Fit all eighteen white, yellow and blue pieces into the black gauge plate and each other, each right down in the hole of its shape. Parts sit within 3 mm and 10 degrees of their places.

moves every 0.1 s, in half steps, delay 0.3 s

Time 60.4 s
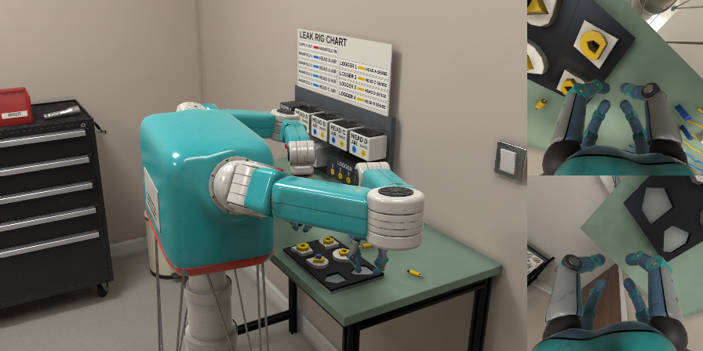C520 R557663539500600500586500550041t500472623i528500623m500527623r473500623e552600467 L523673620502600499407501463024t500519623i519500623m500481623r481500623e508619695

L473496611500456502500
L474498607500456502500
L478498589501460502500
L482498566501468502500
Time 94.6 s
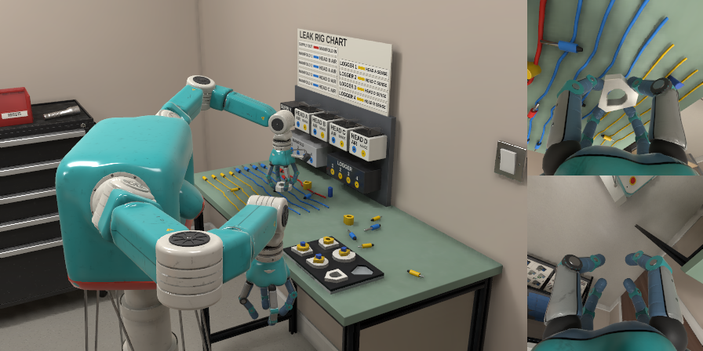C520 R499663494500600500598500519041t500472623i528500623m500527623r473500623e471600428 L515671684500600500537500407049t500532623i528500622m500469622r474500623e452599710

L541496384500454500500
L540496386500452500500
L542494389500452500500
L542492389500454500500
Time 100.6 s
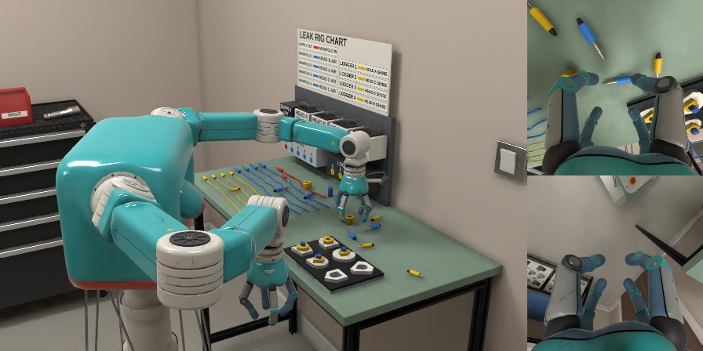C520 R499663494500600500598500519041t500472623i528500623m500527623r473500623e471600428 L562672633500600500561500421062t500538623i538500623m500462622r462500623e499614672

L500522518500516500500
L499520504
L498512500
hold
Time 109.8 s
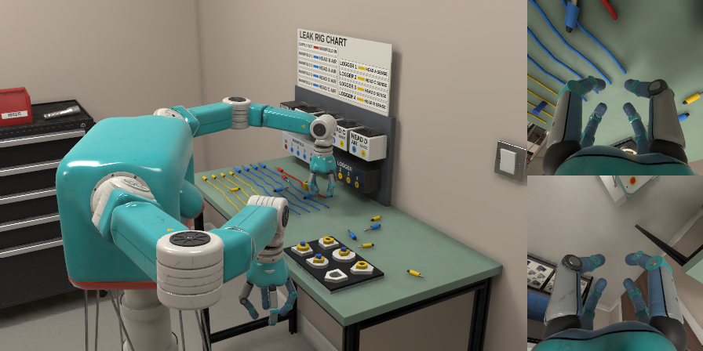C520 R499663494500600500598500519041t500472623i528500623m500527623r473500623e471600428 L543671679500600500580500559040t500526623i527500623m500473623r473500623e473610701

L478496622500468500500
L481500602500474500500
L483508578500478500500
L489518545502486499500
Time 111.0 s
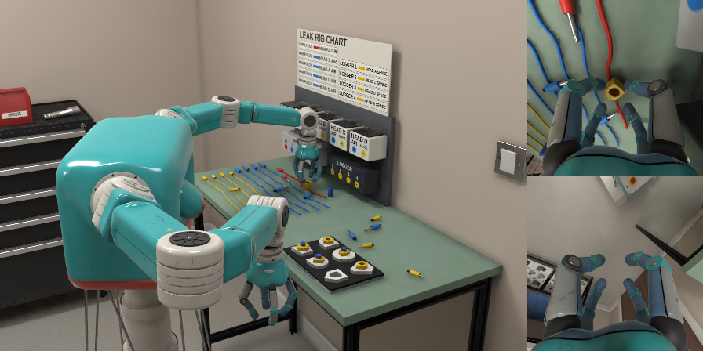C520 R499663494500600500598500519041t500472623i528500623m500527623r473500623e471600428 L536677722500600500553500585040t500526623i527500623m500473623r473500623e467612704

L495512495500496500500
L497512497500498500500
L499510498
L498506500
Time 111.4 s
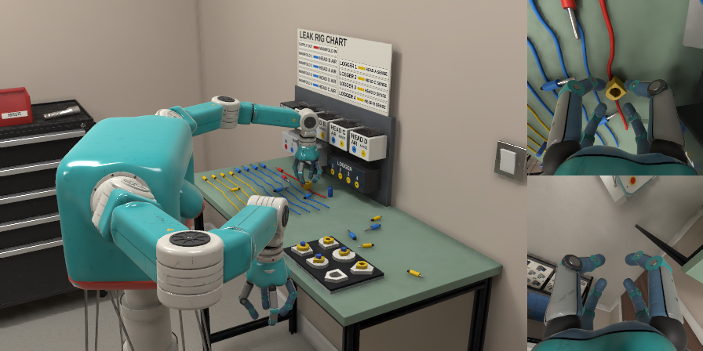C520 R499663494500600500598500519041t500472623i528500623m500527623r473500623e471600428 L536679721500600500551500586040t500526623i527500623m500473623r473500623e466613704

L498500500
hold
hold
L500498500t500497500i497500500m500503500r504500500
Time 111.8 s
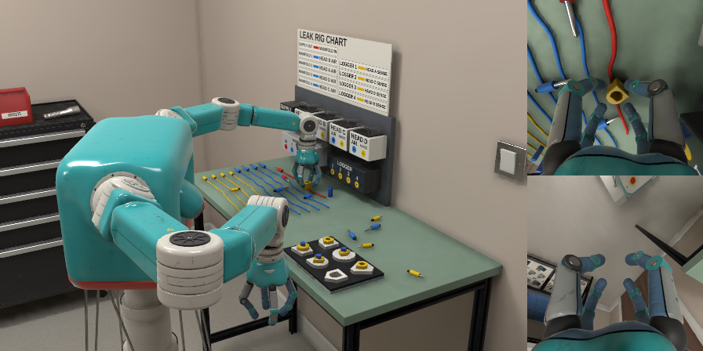C520 R499663494500600500598500519041t500472623i528500623m500527623r473500623e471600428 L536681720500600500550500587040t500526623i527500623m500473623r473500623e466614704

Lt500489500i489500500m500511500r511500500
L500498500r511500500
Lt500489500i489500500m500511500r512500500
L498494500t500498499i497500498m500503498r503500498
L498488500t500493495i490500494m500512493r510500494
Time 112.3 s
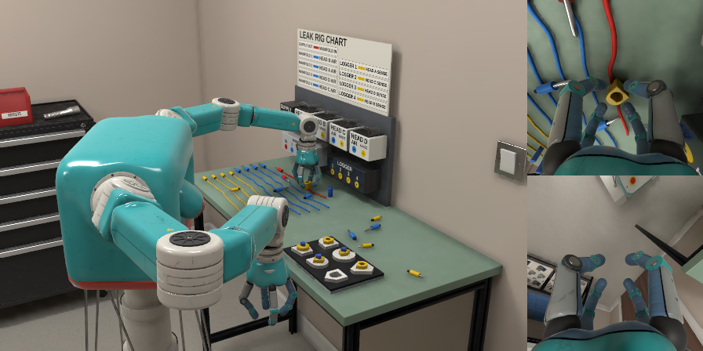C520 R499663494500600500598500519041t500472623i528500623m500527623r473500623e471600428 L536682720500600500550500587030t500521623i522500623m500478623r478500623e467614704

L498472501t500487492i482500489m500520488r517500489
L498454500t500486492i480500489m500522488r519500489
L499444489i482500490m500520489r518500490
L500444475500502500500
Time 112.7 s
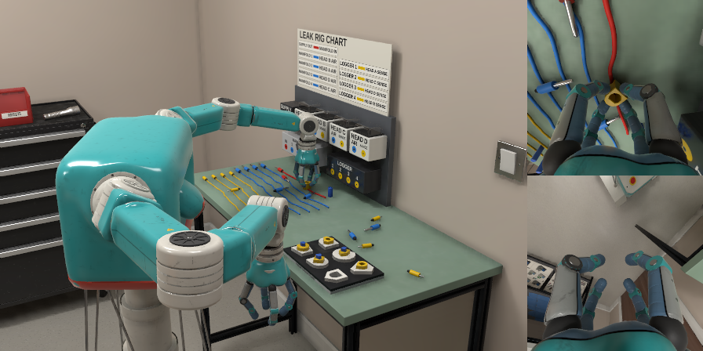C520 R499663494500600500598500519041t500472623i528500623m500527623r473500623e471600428 L536680720500600500550500586023t500518623i517500622m500481622r484500622e466613704

L503460445500506500500
L504480417500510500500
L505492394500512500500
L506496384500514500500
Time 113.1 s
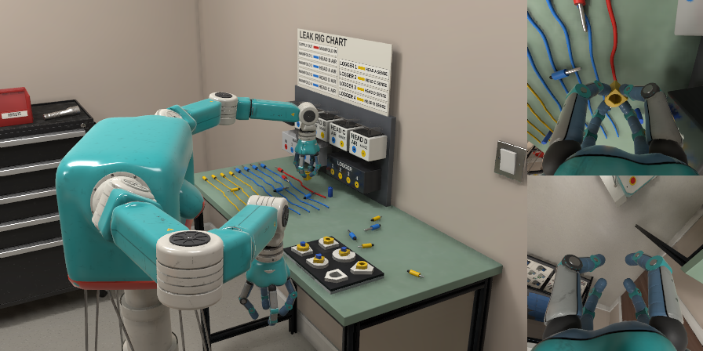C520 R499663494500600500598500519041t500472623i528500623m500527623r473500623e471600428 L536670717500600500551500586022t500517622i517500622m500481622r484500622e464608705

L507496378498514500500
L507496378498512500500t500489495i485500493m500517492r514500493
L506496376500512502500t500491496i489500495m500514494r511500495
L504498375500512502500
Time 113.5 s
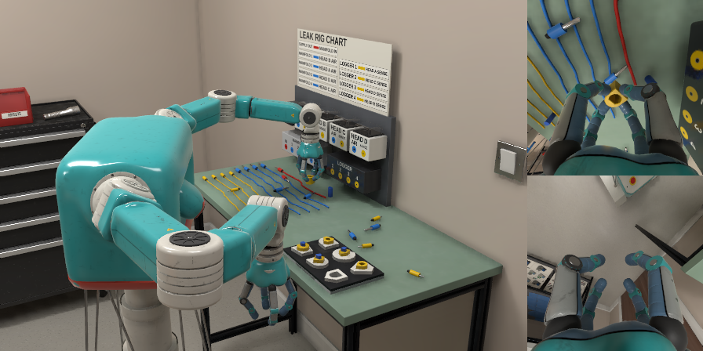C520 R499663494500600500598500519041t500472623i528500623m500527623r473500623e471600428 L537669693500600501559499581022t500517622i517500622m500481622r484500622e466608704

L504498375498512500500i488500494
L503496377498514500500m500514493
L501494377500514500500
L500496376500512500500e560508447
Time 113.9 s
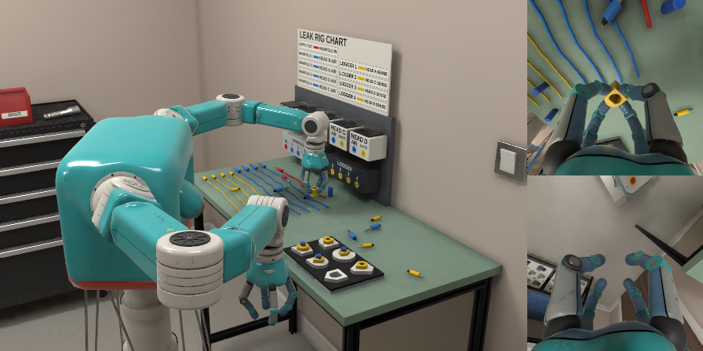C520 R499663494500600500598500519041t500472623i528500623m500527623r473500623e471600428 L538669666500600500566500575023t500517622i517500622m500481622r484500622e475611699

L500496376500512500500
L501494377498512500500
L503496379498512500500
L504498382500514500500
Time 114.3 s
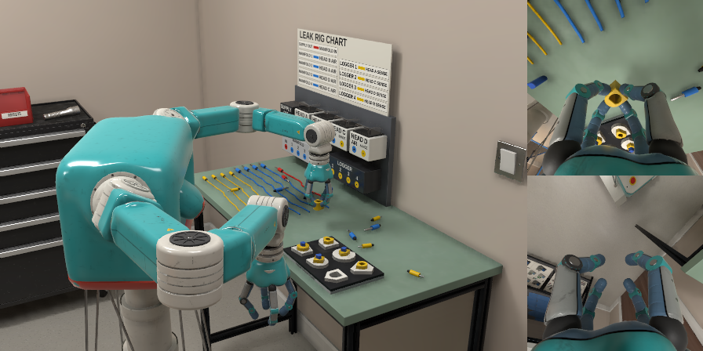C520 R499663494500600500598500519041t500472623i528500623m500527623r473500623e471600428 L539669639500600500573500568023t500517622i517500622m500481622r484500622e488614687

L503498377500514500500
L502498375500512500500
L501498377500512500500
L503498377499512498500
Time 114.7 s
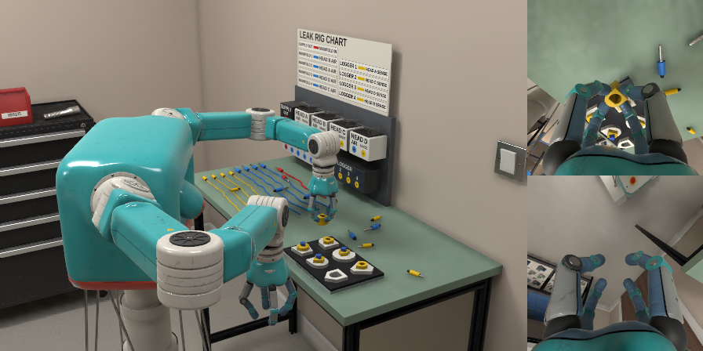C520 R499663494500600500598500519041t500472623i528500623m500527623r473500623e471600428 L539669613500600500580500560023t500517622i517500622m500481622r484500622e500616670

L503498377499512498500
L503498379500514500500
L502496389500512500500
L503498404498510500500t500489494m500515493
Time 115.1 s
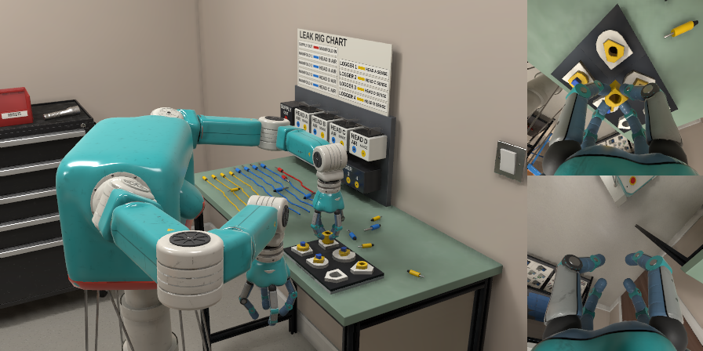C520 R499663494500600500598500519041t500472623i528500623m500527623r473500623e471600428 L540669586500600500585500553023t500518622i517500622m500481622r484500622e507617647

L501504436499508498500t500490495i489501495m500514494r511501495
L499512469
L500518490500502500500i489501495m500514493r511501495
L502518499
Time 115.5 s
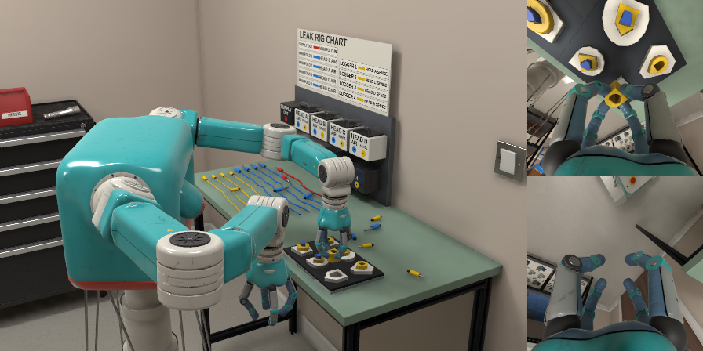C520 R499663494500600500598500519041t500472623i528500623m500527623r473500623e471600428 L540670563499600500589501545023t500517622i517500622m500481622r484500622e508616627

L500510500
hold
hold
hold
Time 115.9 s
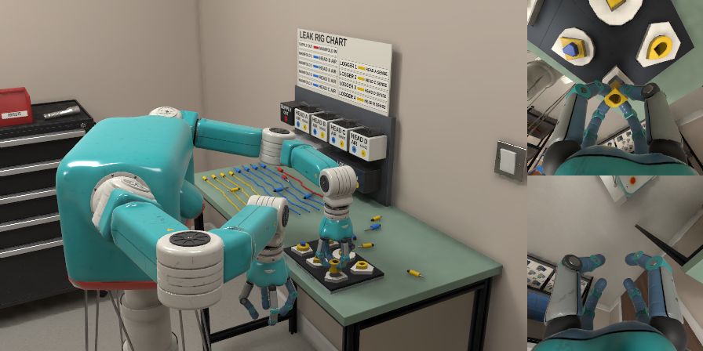C520 R499663494500600500598500519041t500472623i528500623m500527623r473500623e471600428 L541674561499600500590501544023t500517622i517500622m500481622r484500622e507618625

hold
L500498502500498498500
hold
L500502502
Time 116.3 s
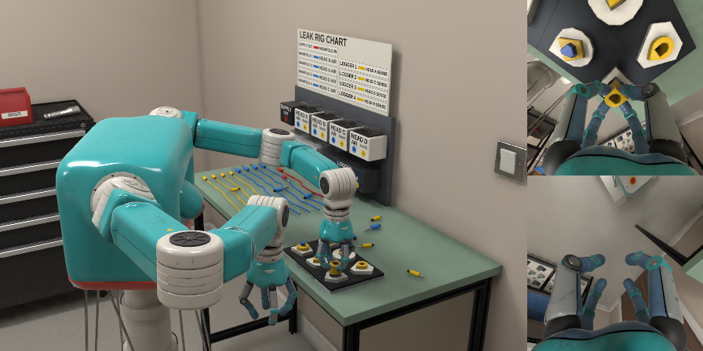C520 R499663494500600500598500519041t500472623i528500623m500527623r473500623e471600428 L541674561499600500590500544023t500517622i517500622m500481622r484500622e507618625

L500504502
L498506501
L498506501
L498504500
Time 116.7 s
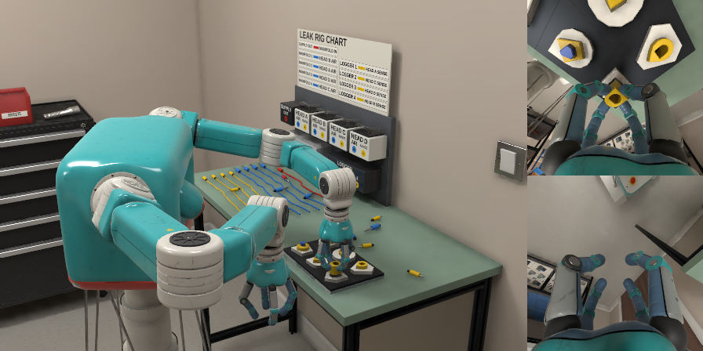C520 R499663494500600500598500519041t500472623i528500623m500527623r473500623e471600428 L541675561500600500589500545023t500517622i517500622m500481622r484500622e507619625

hold
hold
Li489501495r511501495
Lt500492496i492501496m500511495r508501496
